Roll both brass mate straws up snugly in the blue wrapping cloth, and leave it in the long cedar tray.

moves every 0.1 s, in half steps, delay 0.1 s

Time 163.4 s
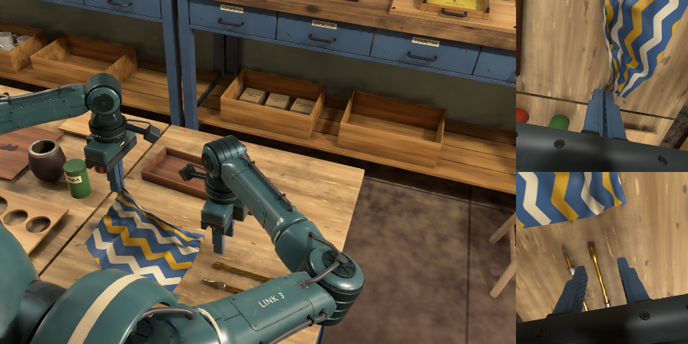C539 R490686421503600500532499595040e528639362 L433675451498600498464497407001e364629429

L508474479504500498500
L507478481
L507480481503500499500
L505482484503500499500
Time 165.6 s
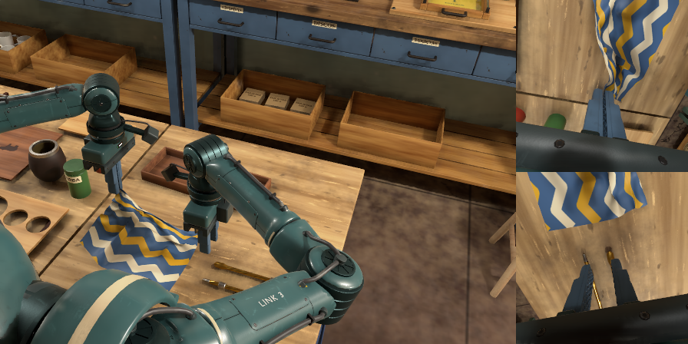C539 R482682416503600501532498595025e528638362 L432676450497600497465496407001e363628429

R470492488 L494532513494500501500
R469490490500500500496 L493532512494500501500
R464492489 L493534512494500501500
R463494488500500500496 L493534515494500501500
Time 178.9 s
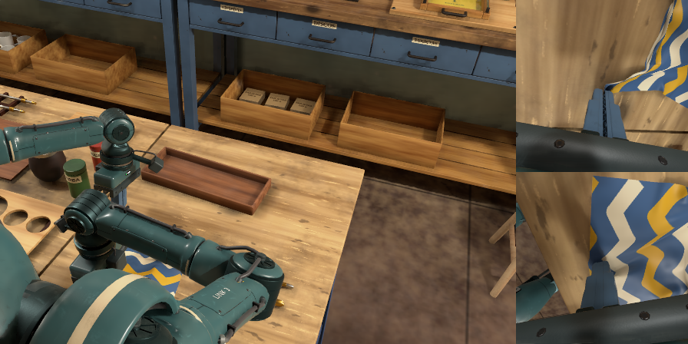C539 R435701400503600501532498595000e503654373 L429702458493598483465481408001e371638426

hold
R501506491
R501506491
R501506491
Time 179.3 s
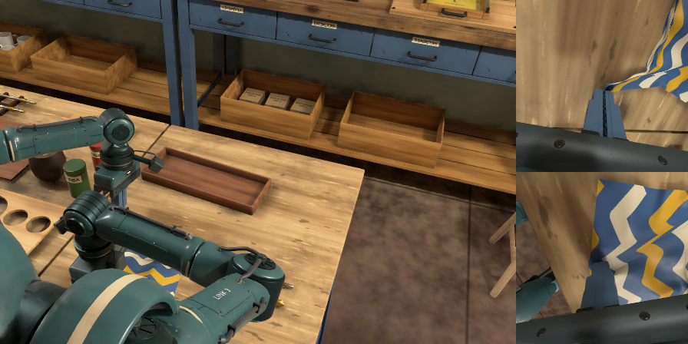C539 R435701399503600501532498595000e503654373 L429702458493598483465481408001e371639426

R501506491
R501506491
R501506491
R504506490
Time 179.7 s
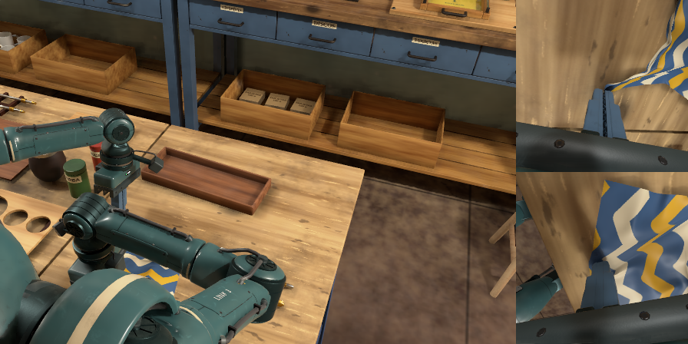C539 R435701398503600501532498595000e504654372 L429702458493598483465481408001e371639426

R504506490
hold
hold
R500506496
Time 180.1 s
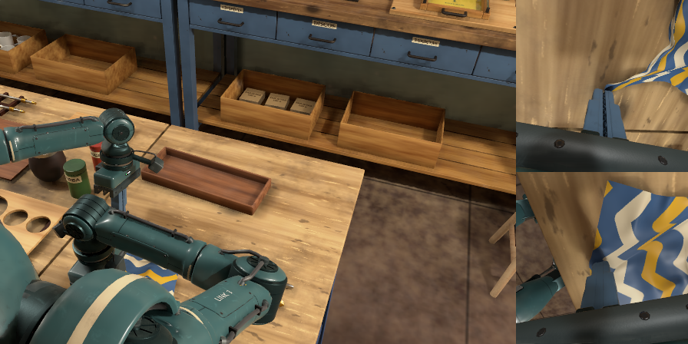C539 R435701397503600502532498595000e504654372 L429702458493598483465481408001e371639426

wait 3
R501504498
R503504499
R503504502
R505504503
R504504505
R504504505
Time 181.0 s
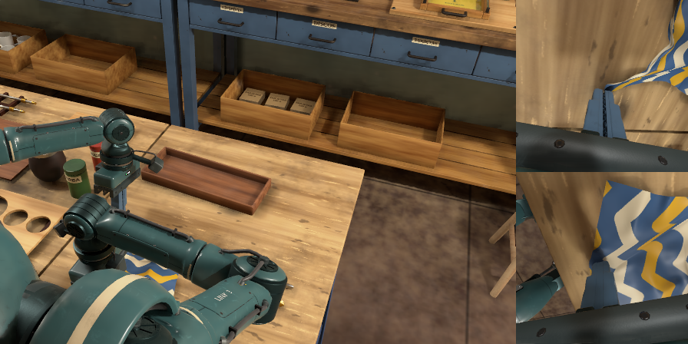C539 R435701398503600501531498595000e504654372 L429702458493598483465481408001e371639426

R504504505
R506504506
R506504506
R504504505
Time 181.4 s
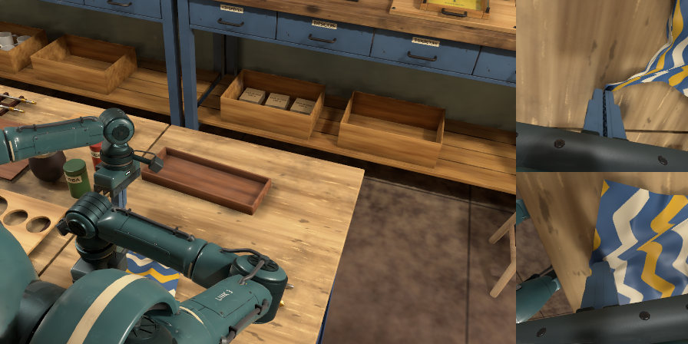C539 R436701399503600501531498595000e504654372 L429702458493598483465481408001e371638426

R504504505
R504504505
R504504505
R504504505
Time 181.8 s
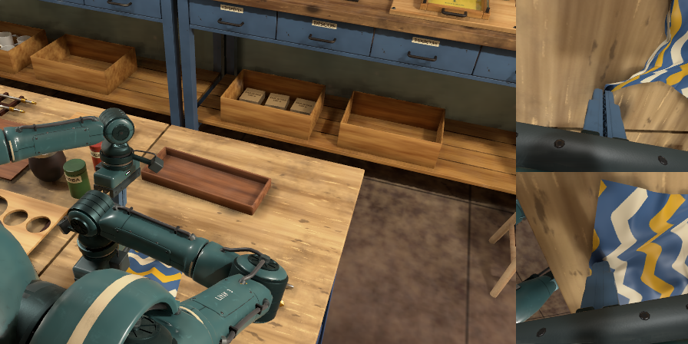C539 R436701400503600501532498595000e504654372 L429702458493598483465481408001e371638426

hold
hold
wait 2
R502498501 L500500500500500500514
R502492501 L500500500500500500510
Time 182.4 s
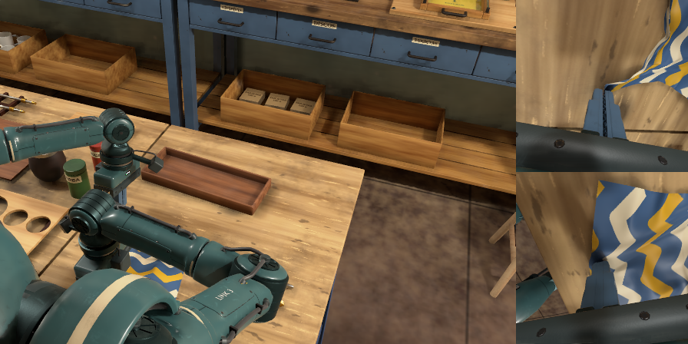C539 R437701400503600501531498595000e505654372 L429702458493598483465481408001e371638426

R500486500
R500482500 L500500500500500500504
R500482500
R500484500500500500514 L500500500500500500503
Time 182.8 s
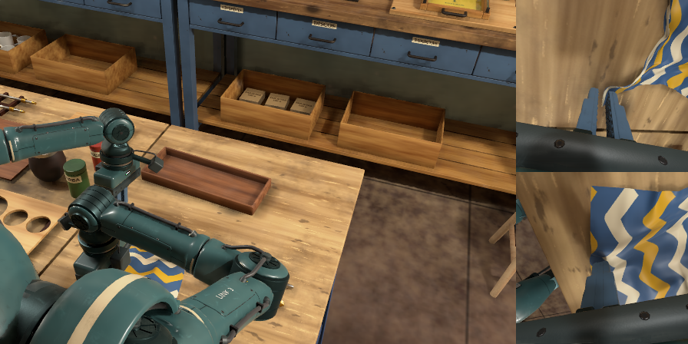C539 R437698400503600501532498595000e505653373 L429702458493598483465481408014e371638426

R503486499500500500507 L500492500
R504488500500500500504 L499482502
R506488502 L501476503
R506486502500500500503 L502476504500500500503
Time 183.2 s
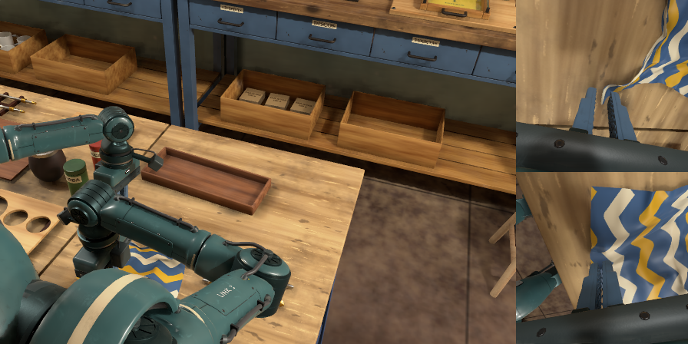C539 R437695400503600501532498595006e505652373 L429701458493598483465481408017e371638426

R511482502 L502478504
R513480501500500500504 L502478501
R517480503 L500480500
R519480503500500500503 L498482496503500499500e487486506
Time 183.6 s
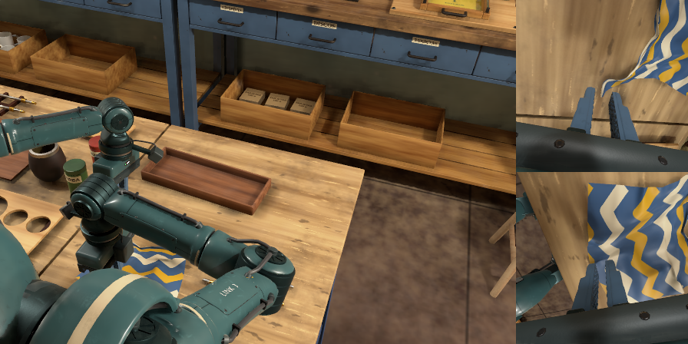C539 R439691400503600501532498595011e507650373 L429696459493598483465481408020e371636427

R522480502 L495484492506500499500
R524480503500500500503 L493482489507500497503
R527484505 L491480485507500497500
R530484505500500500503 L490480479507500497500
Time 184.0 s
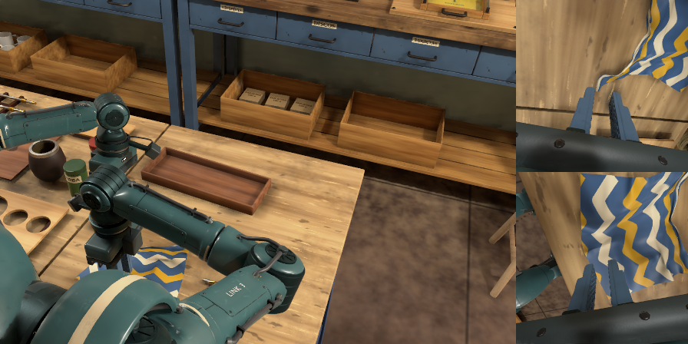C539 R444687401503600501532498595017e510648372 L428692457494599486465485408023e367634428

R535484505 L488480474507500497500
R537484505500500500503e530476490 L487482468508500498504
R539488506e531474489 L484484462508500498500
R542488508498500499503 L483486456507500497500
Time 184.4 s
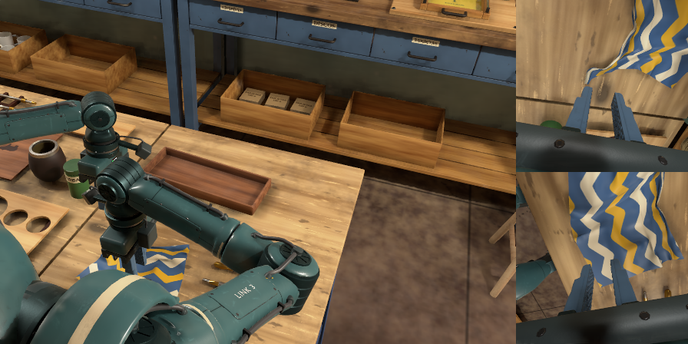C539 R451684402503600501532498595023e516645370 L426688452496600492465491407027e360633428

R541490507 L481488452507500497500
R542492508 L479492451507500497500
R540492509 L479494451507500497500
R538492507500502500504 L481494452506500499503
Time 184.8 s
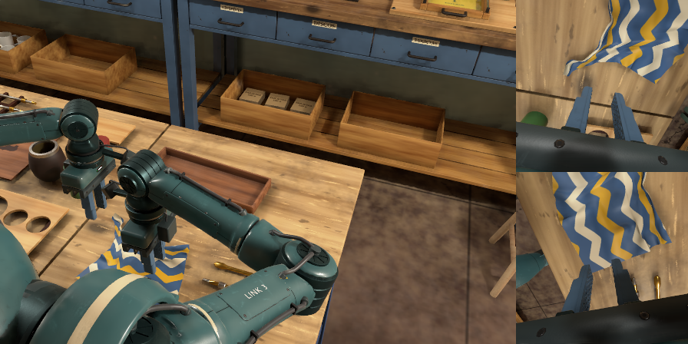C539 R460682404503600500532499595026e521642367 L422685442498600498465497406027e351633427

R533494507 L483496456506500499500
R529496507500500500500 L484498462
R517498503 L491500477
L497500493500500500500
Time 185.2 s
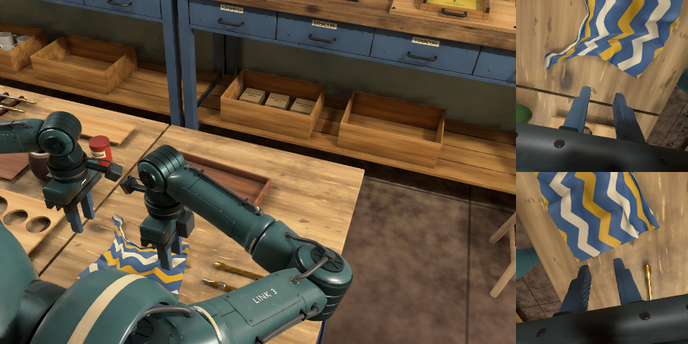C539 R467680405503600500532499595030e525640364 L418684433499600502465502406030e345634426

L500500500
hold
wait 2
R500500504500500500497 L507500500500500500497
R499502509500500500490 L515500498500500500493
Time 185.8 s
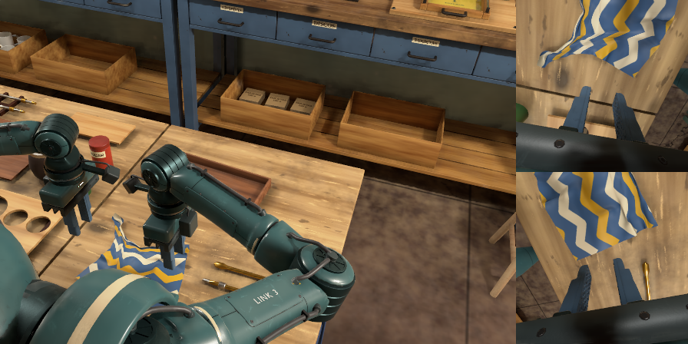C539 R467680405503600500532499595030e526640364 L418684432499600502465502406030e345634425

R499504513 L522502499
R500508514500500500497 L523506501500500500495
R500510514 L523512501
R499514513500500500494 L524516499500500500494
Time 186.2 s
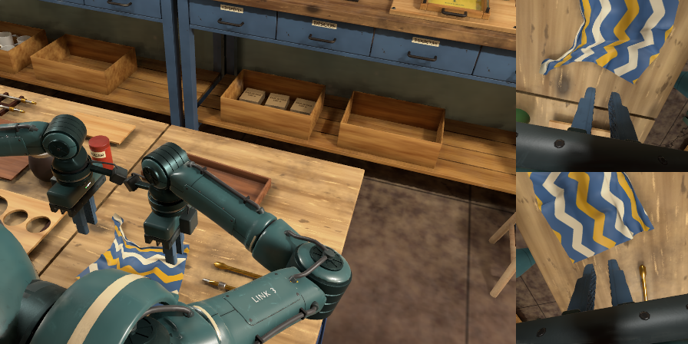C539 R467681408503600500532499595018e524640365 L422684432499600502465502406018e348635426

R500520512 L523520498
R501526510502500501497 L520522498500500500497
R502530508 L514528500
R501532506 L513532501
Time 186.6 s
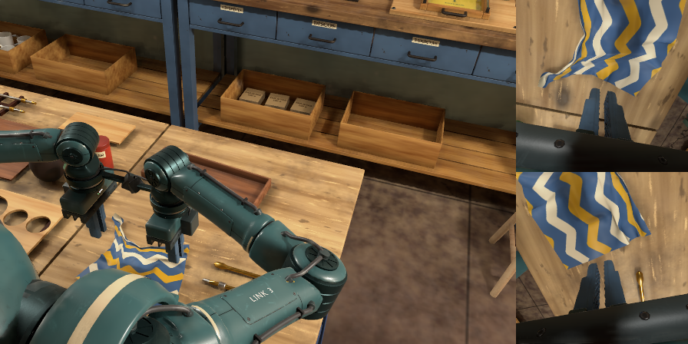C539 R467685410503600500532499595007e523641365 L426688432499600502465502406008e353637426

R500534504 L509536501
R500534504500500500492 L507536500501500498492
R501532503 L504534498
R500528500 L503530499
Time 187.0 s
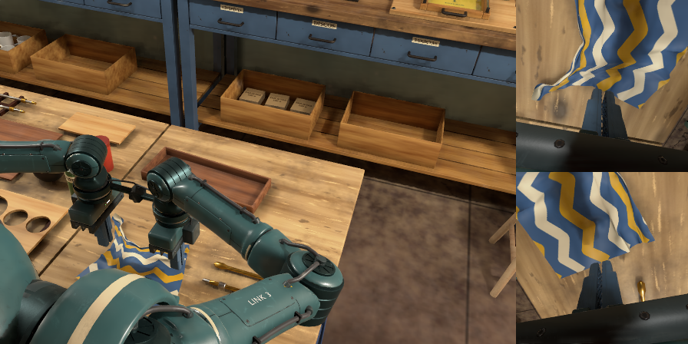C539 R467692411503600501532499595000e522644365 L428696432499600502465502406000e355640425

R500520500 L499520502
R503514499 L496514502
R504510498 L494510501
R502510497 L496510500
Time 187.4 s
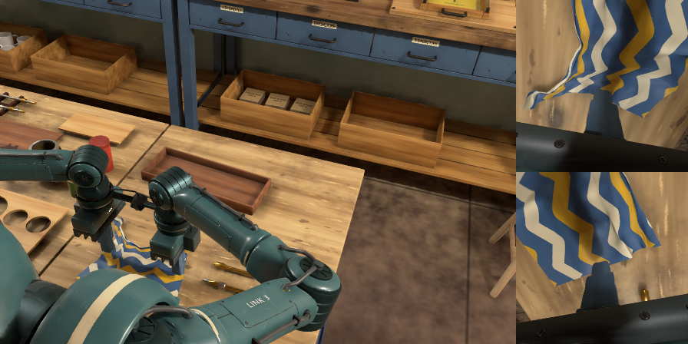C539 R468697411503600501532499595000e522646364 L428700432500600502465502406000e355642425

R502510497 L496510500
R502512497 L496510500
R502512497 L497510501
R501510498 L498510499
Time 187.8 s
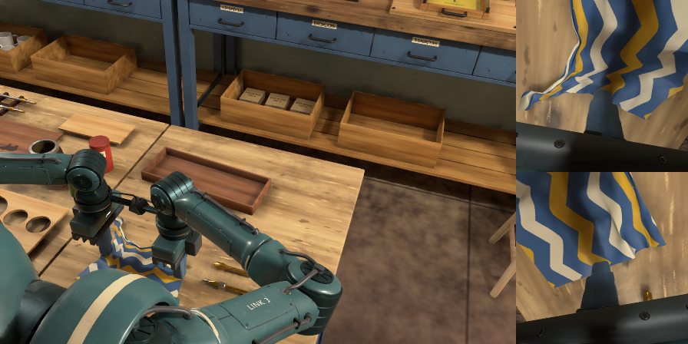C539 R468699411503600501532499595000e522647363 L427702432500600502465502406000e354643424

L498506499
R500502500
hold
L500500500
hold
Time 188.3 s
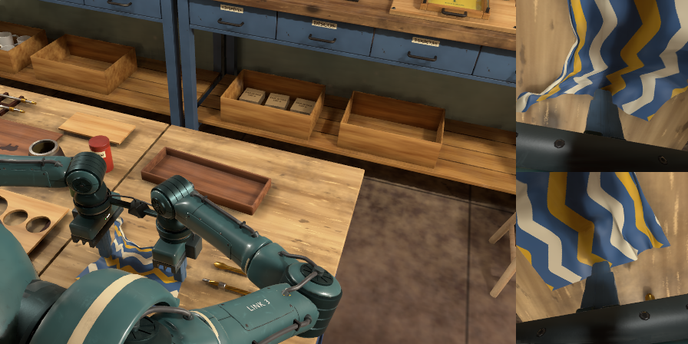C539 R468700410503600501532499595000e522648363 L427704432500600502465502406000e354644424

L500502500
R500502500 L500504500
R500504500 L500504500
R500506500 L500504500
L500504500
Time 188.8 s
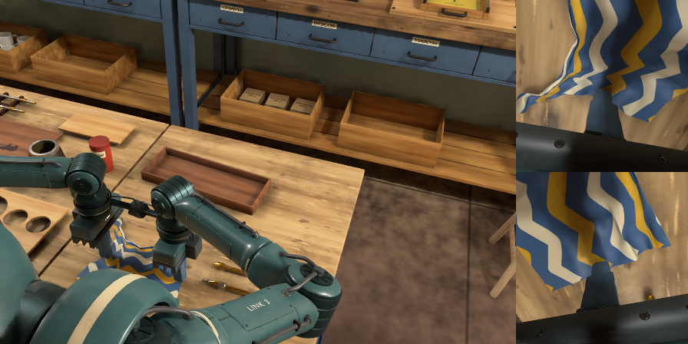C539 R468701410503600501532498595000e522648363 L427704432500600502465502406000e354644424

L500504500
L500506500
R500504500
R501504498 L497504501
L496504500
R502502497 L493504500
L492504502
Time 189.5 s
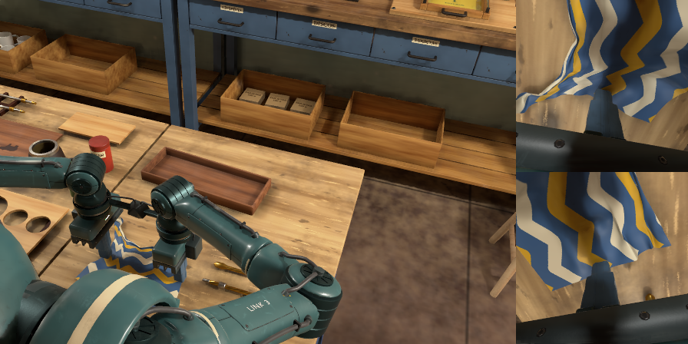C539 R468701410503600501532498595000e522648362 L427704432500600503465502406000e353644424

R502504497 L492504502
R502504497 L490504501499500502500
hold
R502502497 L493504500
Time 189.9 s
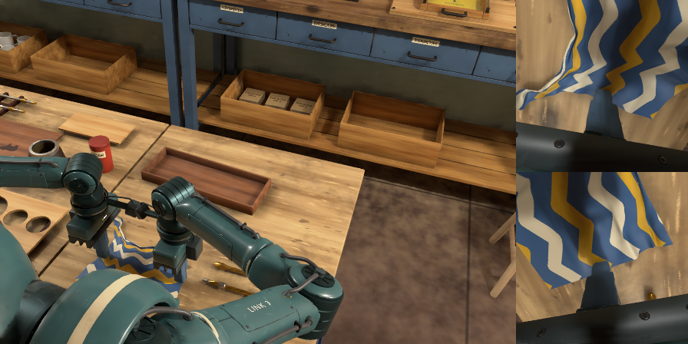C539 R469701410503600501532498595000e523648362 L425704432500600502465502406000e352644424

R502502497 L492504502
R502502497 L490504501
R502504497 L490504501
L493504500
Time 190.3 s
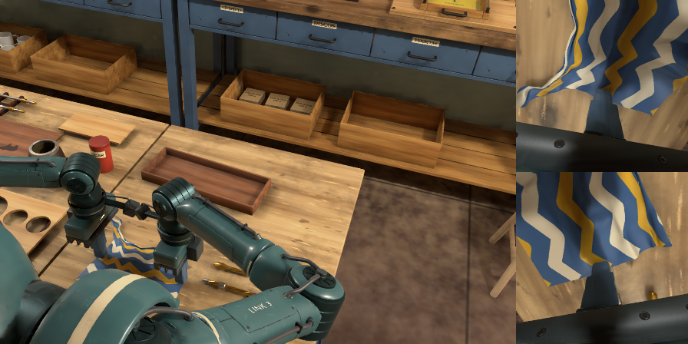C539 R469701409503600501532498595000e523648362 L424704432500600502465502406000e351644423

R502502497 L493504500
L492504502
R502504497 L490504501
L490504501
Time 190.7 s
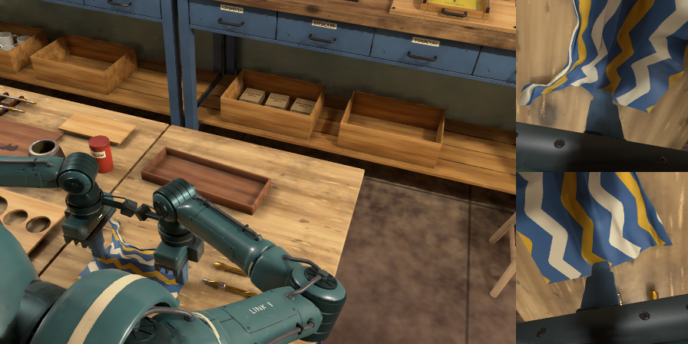C539 R469701409503600501532498595000e523648361 L423704432500600502465502406000e350644423

R502502497 L492504502
L492504502
L493504500
R501502498 L491504499
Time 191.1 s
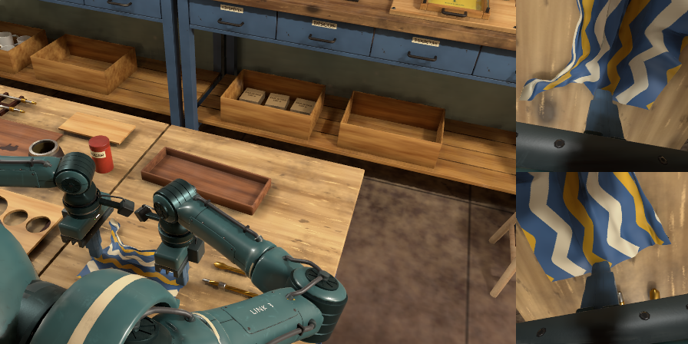C539 R470701408503600501532498595000e524648361 L422704432500600502465502406000e349643423

R502504497 L490504501
R502502497 L490504501
R504502498 L492504502
L492504502
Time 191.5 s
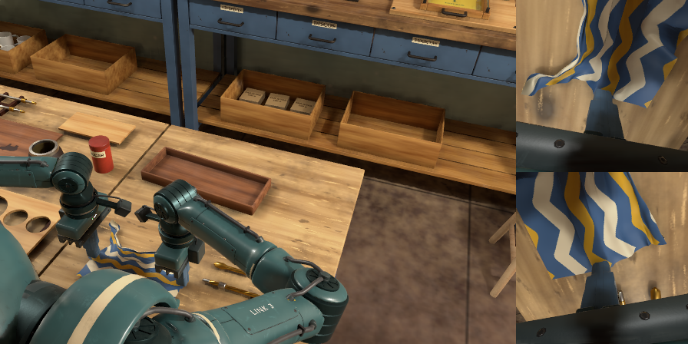C539 R470701408503600501532498595000e524648360 L420704432500600502465502406000e347643423

R501502498
hold
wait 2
R502492501500500500514 L497492501500500500514
R503482499498500499510 L499480502500500500510
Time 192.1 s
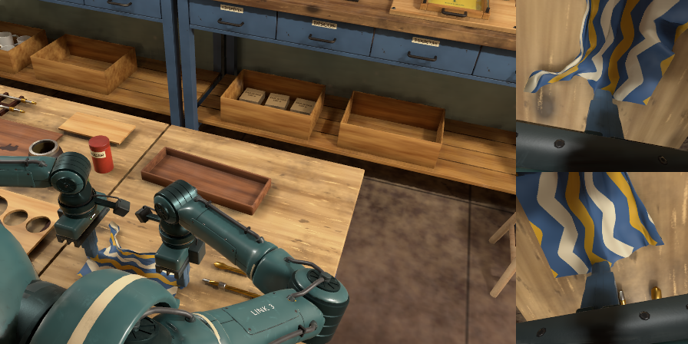C539 R470701408503600501532498595000e524648360 L420704432500600502465502406000e347643423

R502472501 L502470504
R499468502500500500508 L502468504501500503508
R498466503 L502466508
R500466504500500500515 L504466512500500500513
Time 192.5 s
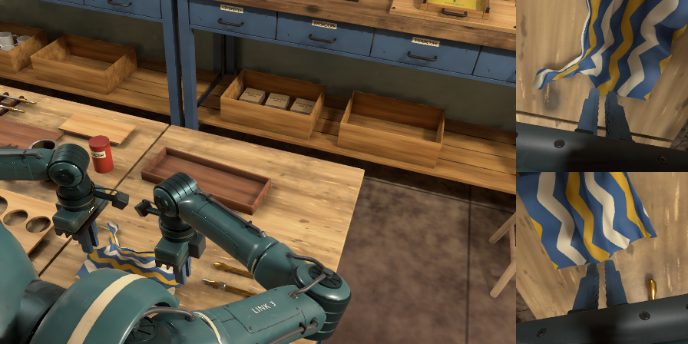C539 R470696408503600500532499595011e525646361 L420699433499600502465502406012e347641424

R497466505 L505466515
R495468504500500500508 L506468516500500500509
R495470504 L509470523
R497474505500500500508 L509472527500500500508
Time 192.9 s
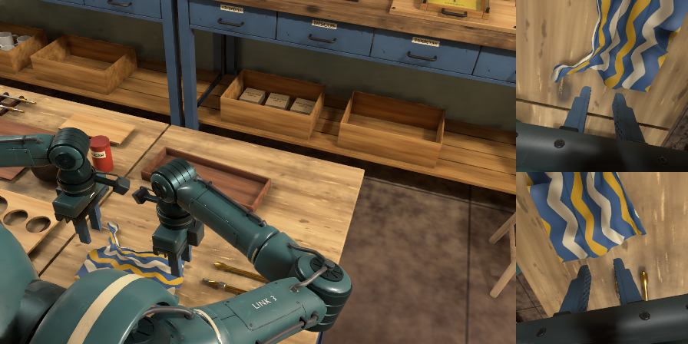C539 R470689408503600500532499595034e525643363 L421692436499600502465502406034e348638425

R496476507 L510476530
R495480508500500500507 L510482532499500502507
R496486507 L512486534
R496488507498500499506 L513488536500500500506
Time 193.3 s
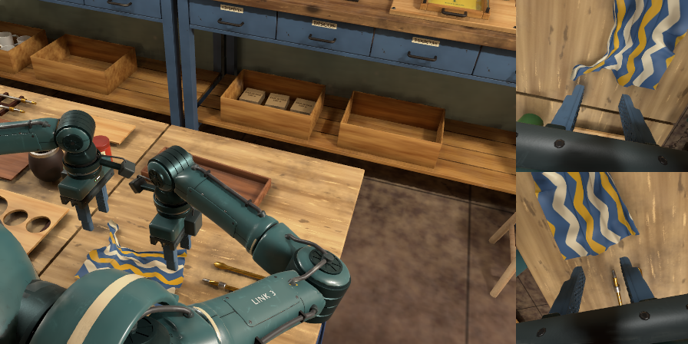C539 R469683410503600501532499595049e524641365 L423687442499600502465501406049e351635426

R496490507 L513492536
R496494507500500500504 L512494534500502500505
R496498507 L511494531
R496500507 L510496525
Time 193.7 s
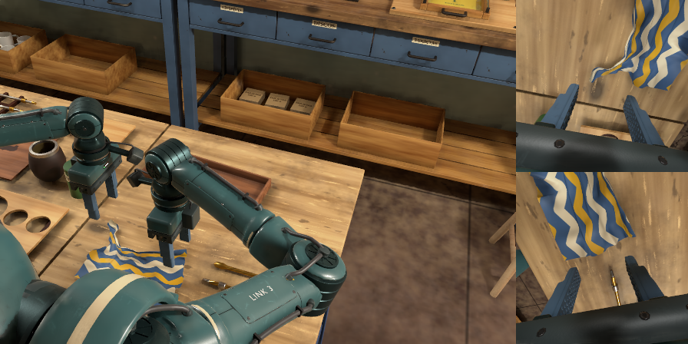C539 R468681411503600500532499595059e523640366 L425685449498600501464501407060e355634428

L504500517
hold
hold
hold
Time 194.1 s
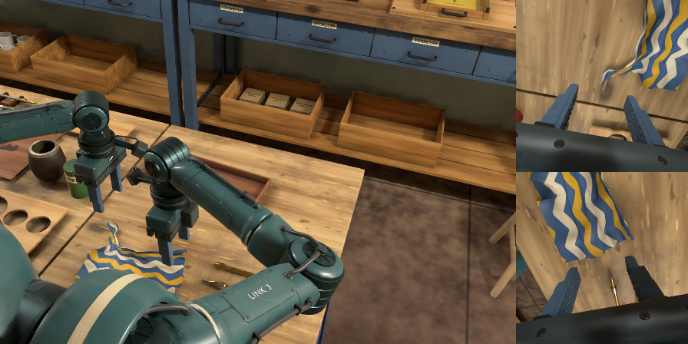C539 R467681412503600500532499595059e522640367 L426685453498600502464501407060e357633428

hold
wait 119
R497500493500506500500 L504500500500504500500
R494500487502512501504 L507500500500512500504
R492500483503518502500 L510500499500516500500
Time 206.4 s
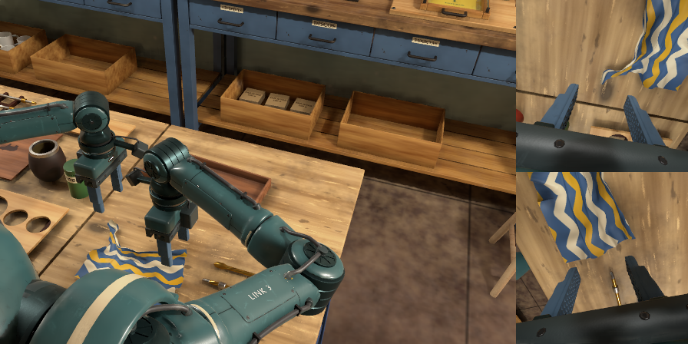C539 R467681411503600500535499594059e522640367 L427685453498600502462501408060e357633428

R490500482503520502500 L510500499500518500500
R487502483503522499500 L511500498498520499500
R486502481503524499500 L509502496498520499500
R483502482503524502500 L512502496498522499500
